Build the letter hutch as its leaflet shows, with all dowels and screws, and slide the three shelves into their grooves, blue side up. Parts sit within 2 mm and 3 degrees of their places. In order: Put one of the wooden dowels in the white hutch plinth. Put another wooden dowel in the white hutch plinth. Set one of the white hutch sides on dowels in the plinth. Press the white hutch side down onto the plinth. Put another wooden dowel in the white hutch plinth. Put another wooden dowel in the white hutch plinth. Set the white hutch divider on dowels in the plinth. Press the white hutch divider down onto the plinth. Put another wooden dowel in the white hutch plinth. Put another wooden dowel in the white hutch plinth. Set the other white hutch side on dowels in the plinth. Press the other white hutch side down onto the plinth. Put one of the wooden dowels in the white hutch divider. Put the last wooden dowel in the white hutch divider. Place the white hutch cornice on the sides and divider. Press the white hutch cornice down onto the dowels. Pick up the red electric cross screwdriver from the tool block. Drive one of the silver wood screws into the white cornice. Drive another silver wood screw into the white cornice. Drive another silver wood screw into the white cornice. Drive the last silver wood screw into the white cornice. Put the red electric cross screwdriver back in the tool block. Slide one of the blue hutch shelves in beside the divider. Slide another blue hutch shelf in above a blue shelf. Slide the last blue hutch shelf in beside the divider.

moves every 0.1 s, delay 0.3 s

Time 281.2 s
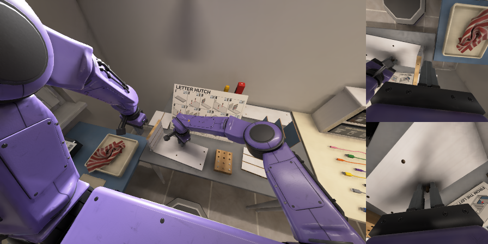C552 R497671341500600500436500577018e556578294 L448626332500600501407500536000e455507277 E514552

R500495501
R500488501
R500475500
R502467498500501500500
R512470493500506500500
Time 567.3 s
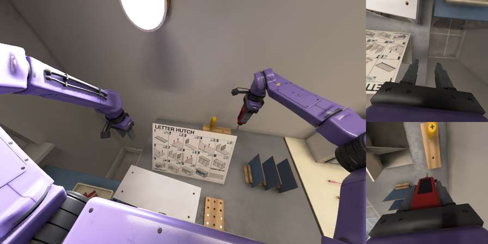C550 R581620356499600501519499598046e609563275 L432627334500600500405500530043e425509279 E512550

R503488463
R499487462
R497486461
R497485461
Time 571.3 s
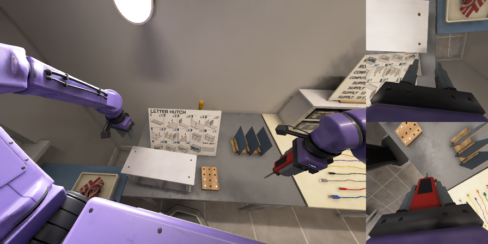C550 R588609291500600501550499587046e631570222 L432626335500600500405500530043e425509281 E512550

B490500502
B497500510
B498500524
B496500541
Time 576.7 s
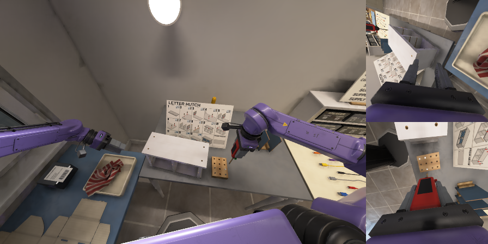C548 R560627319500600500514500599046e627574269 L424639331576565496435576501043e381553268 E490548

R500514500 L517508515500501480500
R500514499 L516509512499500481494
R500513499 L515510510499500481500
R501512499 L515510510499500481495
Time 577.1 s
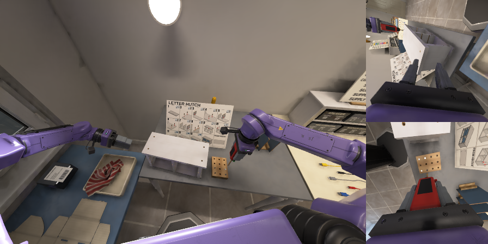C548 R560633319500600500514500599046e627575268 L431641338590544495456590502046e383568275 E490548

R501511499 L514510509499501481500
R500510500 L514509509499500481500
R500508500 L516508507499500483500
R500506500 L518507505500500487500
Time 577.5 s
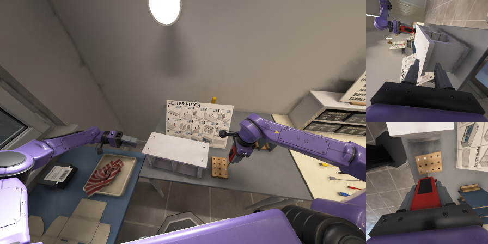C548 R560638318500600500514500599046e627575269 L436645342598521493479598501039e389584280 E490548

L517504502500500492503
R500501500 L515501500
R500500500 L509500500
L504499500500500500496
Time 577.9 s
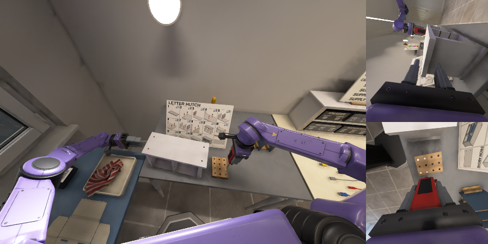C548 R560642318500600500514500599046e627575269 L442648345600501492499600500039e396597283 E490548

hold
hold
hold
hold
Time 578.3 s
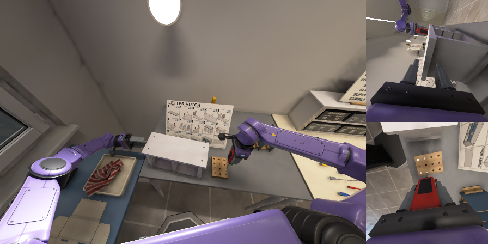C548 R560642319500600500514500599046e627575269 L445648345600500493500600500038e397597283 E490548

hold
L503500500
L507500500
L510501499
L511501498
L511501498
L510501499
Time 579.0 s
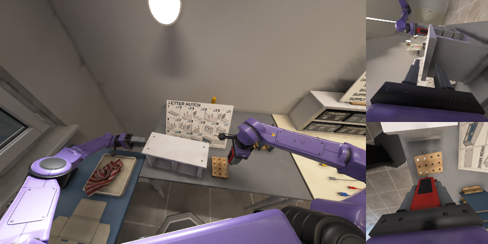C548 R560642319500600500514500599046e627575269 L447648345600500493500600500038e397596283 E490548

hold
L503500500
hold
hold
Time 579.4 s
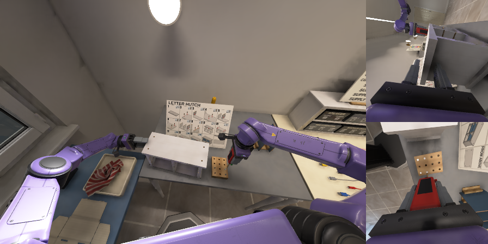C548 R560642319500600500514500599046e627575269 L451648345600500493500600500038e397595284 E490548

hold
L499500499500500500462
hold
hold
hold
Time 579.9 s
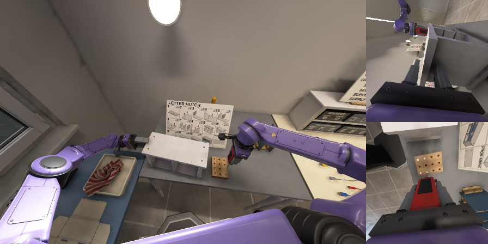C548 R560642319500600500514500599046e627575269 L451648345600500493500600500038e397595284 E490548

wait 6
R500500500
R500501499
hold
R499500499
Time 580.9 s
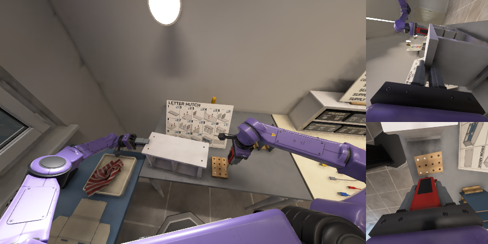C548 R560642319500600500514500599046e627575269 L451648345600499493501600500016e397595284 E490548

hold
hold
hold
hold
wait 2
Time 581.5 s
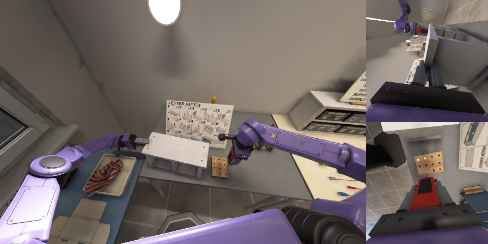C548 R560643318500600500514500599046e627576269 L451648345600499493501600500016e397595284 E490548

hold
hold
hold
hold
R500498501
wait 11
R500500500
hold
R500501500
hold
R499501500
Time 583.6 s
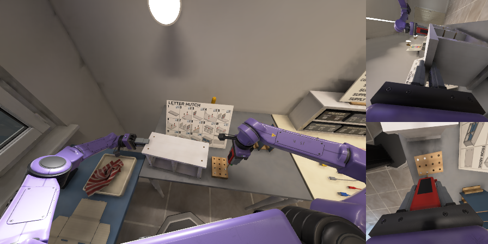C548 R560643319500600500514500599046e627576269 L451648345600499493501600500016e397595284 E490548

hold
R499501500
R500501500
hold
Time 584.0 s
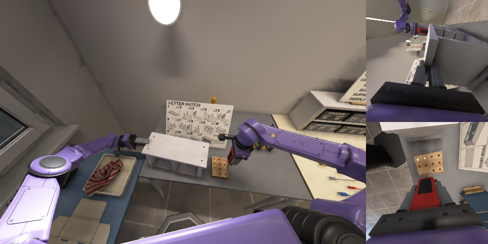C548 R560643319500600500514500599046e627576269 L451648345600499493501600500016e397595284 E490548

R500500500
R499501500
hold
R500501500
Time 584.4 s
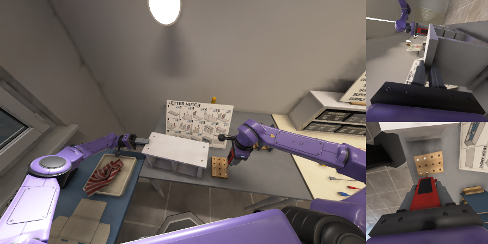C548 R560644319500600500514500599046e627576269 L451648345600499493501600500016e397595284 E490548

hold
hold
R500500500
hold
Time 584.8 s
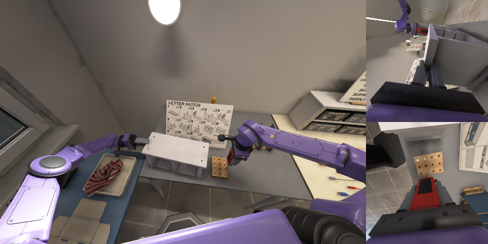C548 R560644319500600500514500599046e627576269 L451648345600499493501600500016e397595284 E490548

hold
R500500500
R500501500
hold
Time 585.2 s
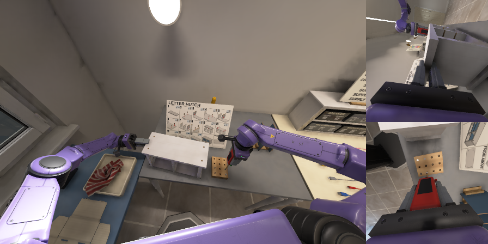C548 R560645319500600500514500599046e627576269 L451648345600499493501600500016e397595284 E490548

hold
R500500500
R500499500
hold
hold
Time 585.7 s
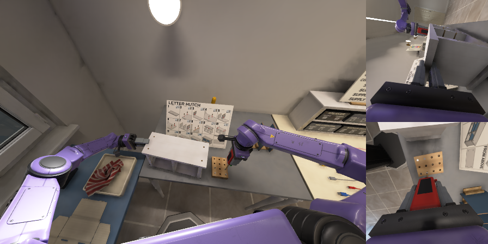C548 R560645319500600500514500599046e627576269 L451648345600499493501600500016e397595284 E490548

hold
hold
hold
R500500500
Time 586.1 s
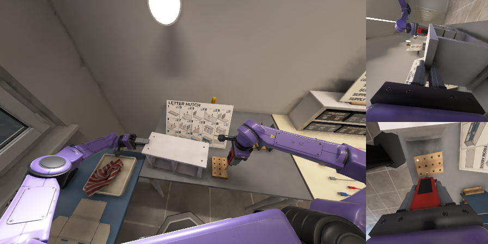C548 R560645319500600500514500599046e627576269 L451648345600499493501600500016e397595284 E490548

hold
R500501500
hold
hold
R500500500
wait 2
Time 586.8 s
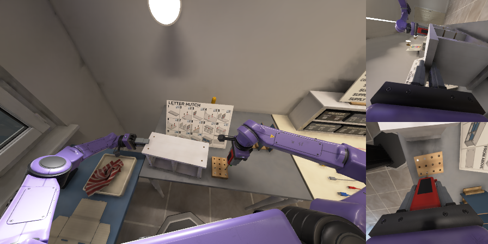C548 R560645319500600500514500599046e627576269 L451648345600499493501600500016e397595284 E490548

hold
hold
hold
hold
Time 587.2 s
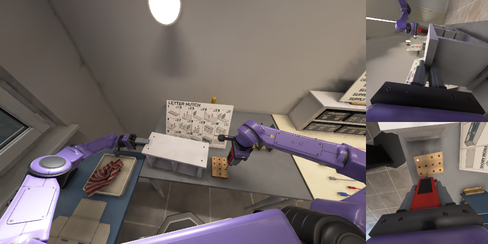C548 R560645319500600500514500599046e627576269 L451648345600499493501600500016e397595284 E490548

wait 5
R499498500
hold
R500496500
R500496501
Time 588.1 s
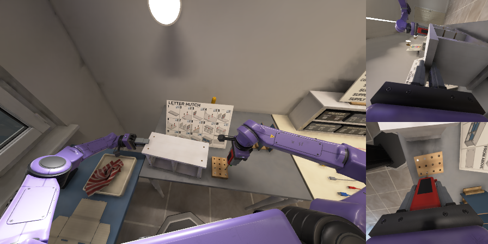C548 R560645319500600500514500599046e627576269 L451648345600499493501600500016e397595284 E490548

R500496501
hold
hold
hold
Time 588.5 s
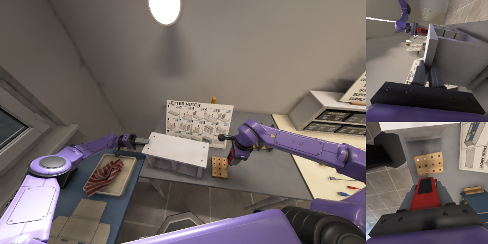C548 R560644319500600500514500599046e627576269 L451648345600499493501600500016e397595284 E490548

hold
hold
hold
hold
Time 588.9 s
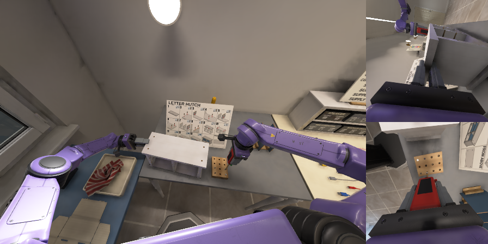C548 R560644319500600500514500599046e627576269 L451648345600499493501600500016e397595284 E490548

hold
hold
hold
hold
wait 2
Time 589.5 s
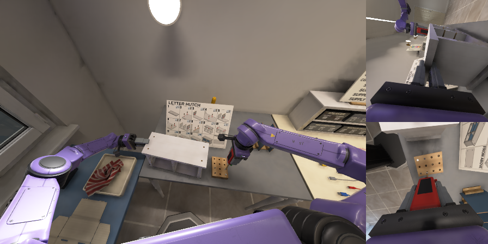C548 R560644319500600500514500599046e627576269 L451648345600500493501600500016e397595284 E490548

R500499499
hold
hold
hold
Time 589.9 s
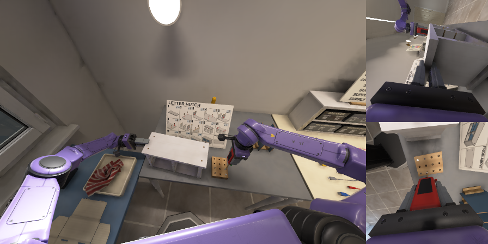C548 R560644319500600500514500599046e627576269 L451648345600500493500600500016e397595284 E490548

hold
hold
hold
hold
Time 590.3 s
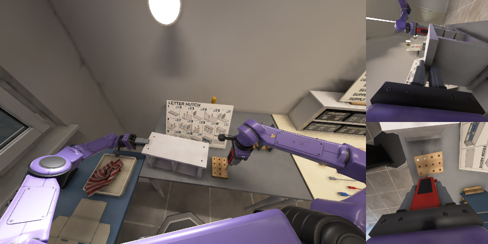C548 R560644318500600500514500599046e627576269 L451648345600500493500600500016e397595284 E490548

hold
hold
hold
hold
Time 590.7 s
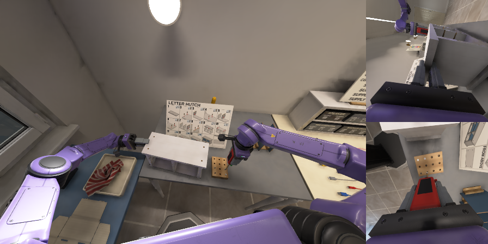C548 R560644318500600500514500599046e627576269 L451648345600500493500600500016e397595284 E490548

hold
hold
hold
hold
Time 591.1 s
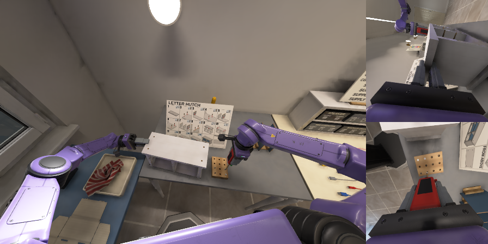C548 R560644318500600500514500599046e627576269 L451648345600500493501600500016e397595284 E490548

hold
R501499500500500501500
hold
R502499501500500502500
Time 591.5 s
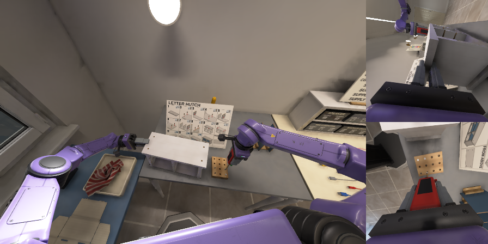C548 R560644318500600500514500599046e627576269 L451648345600499493501600500016e397595284 E490548

hold
hold
hold
R500499498501500500500
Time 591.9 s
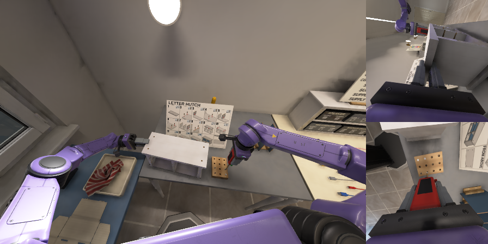C548 R561644319498600500514500599046e627576267 L451648345600499493501600500016e397595284 E490548

hold
hold
hold
hold
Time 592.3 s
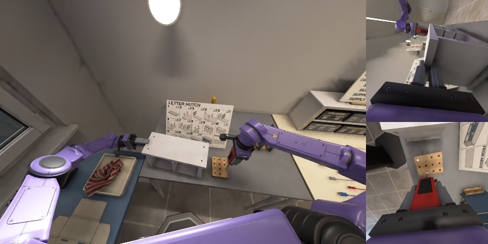C548 R561644318498600501514499599046e628576266 L451648345600499493501600500016e397595284 E490548

hold
hold
hold
hold
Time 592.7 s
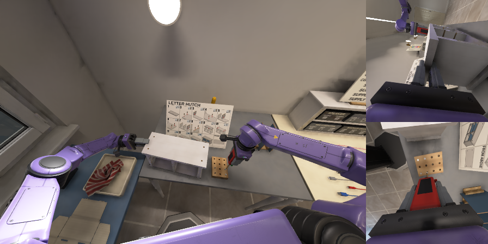C548 R561644318498600501514499599046e628576266 L451648345600499493501600500016e397595284 E490548

hold
hold
hold
hold
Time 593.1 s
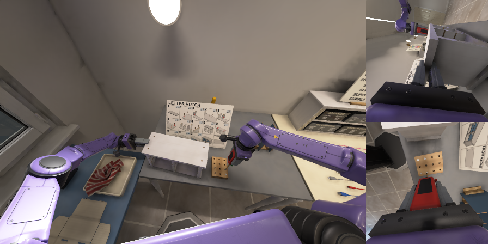C548 R561644318498600501514499599046e628576267 L451648345600499493501600500016e397595284 E490548

hold
hold
hold
hold
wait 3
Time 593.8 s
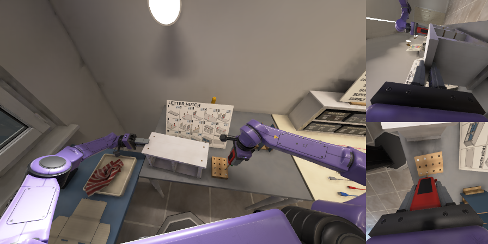C548 R561644318498600501514499599046e628576266 L451648345600499493501600500016e397595284 E490548

hold
hold
hold
hold
hold
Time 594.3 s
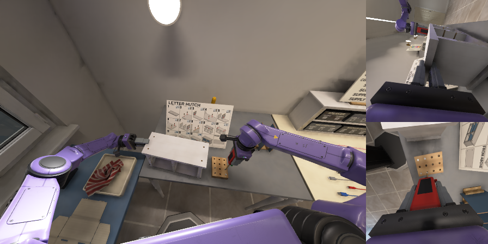C548 R561644318498600501514499599046e628576266 L451648345600499493501600500016e397595284 E490548

hold
hold
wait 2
R499500500
hold
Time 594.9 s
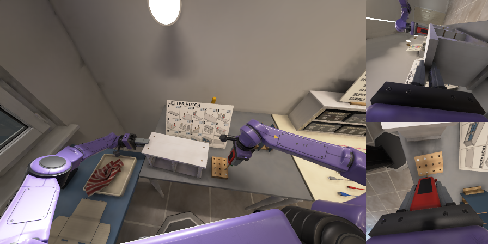C548 R561644318498600501514499599046e628576266 L451648345600499493501600500016e397595284 E490548

R500501500
hold
R500501500
hold
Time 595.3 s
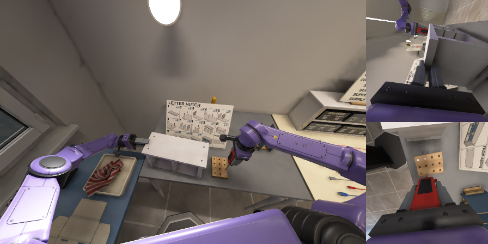C548 R561644318498600501514499599046e628576267 L451648345600499493501600500016e397595284 E490548

R499501499
hold
R500501499
R500501500499500500500
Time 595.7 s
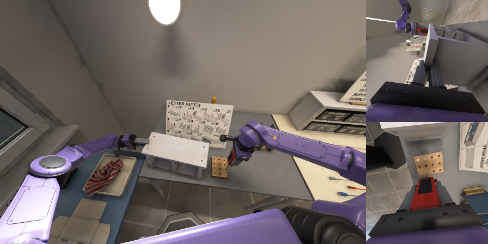C548 R561644318498600501514499599046e628576267 L451648345600499493501600500016e397595284 E490548

hold
hold
R500499500500500500500
hold
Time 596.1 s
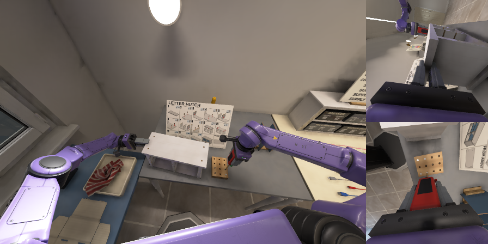C548 R561645318498600501514499599046e628577267 L451648345600499493501600500016e397595284 E490548

hold
hold
hold
hold
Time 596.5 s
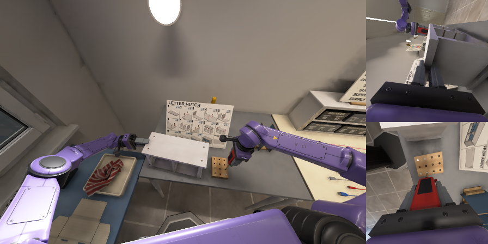C548 R561645318498600502514499599046e628577266 L451648345600499493501600500016e397595284 E490548

R500500500
R500501500
R500502500
hold
hold
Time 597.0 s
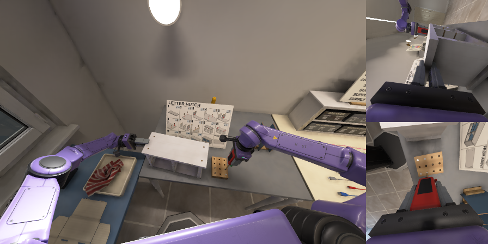C548 R561645318498600502514499599046e628577267 L451648345600499493501600500016e397595284 E490548

hold
R500501500
hold
hold
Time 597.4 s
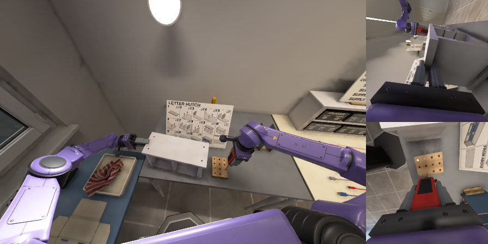C548 R561645318498600502514499599046e628577267 L451648345600499493501600500016e397595284 E490548

hold
hold
hold
hold
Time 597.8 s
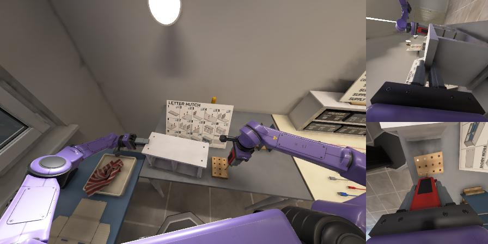C548 R561645318498600502514499599046e628577267 L451648345600499493501600500016e397595284 E490548

hold
hold
hold
hold
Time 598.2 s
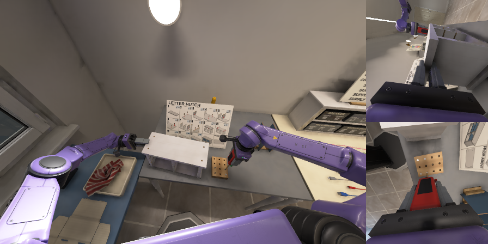C548 R561645318498600502514499599046e628577267 L451648345600499493501600500016e397595284 E490548

hold
hold
hold
hold
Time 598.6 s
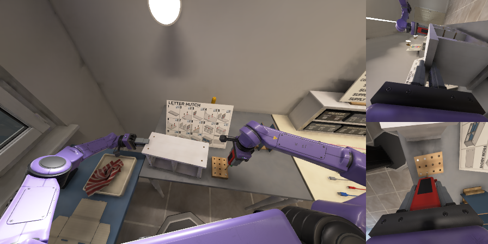C548 R561645318498600502514499599046e628577267 L451648345600499493501600500016e397595284 E490548

hold
hold
hold
hold
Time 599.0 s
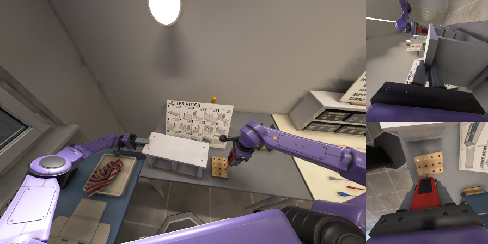C548 R561645318498600502514499599046e628577267 L451648345600499493501600500016e397595284 E490548

hold
hold
hold
hold
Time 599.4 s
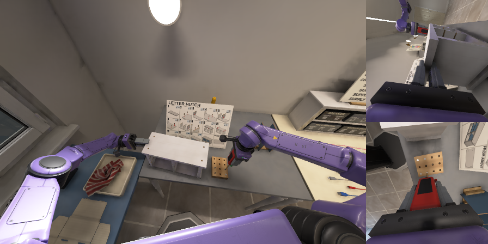C548 R561645318498600502514499599046e628577267 L451648345600499493501600500016e397595284 E490548

hold
hold
hold
hold
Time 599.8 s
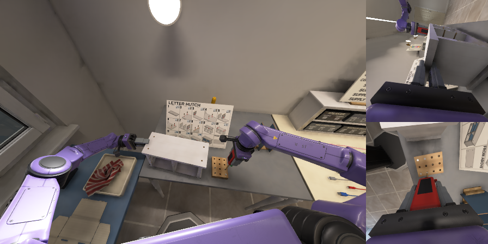C548 R561645318498600502514499599046e628577267 L451648345600499493501600500016e397595284 E490548

hold
hold
hold
hold
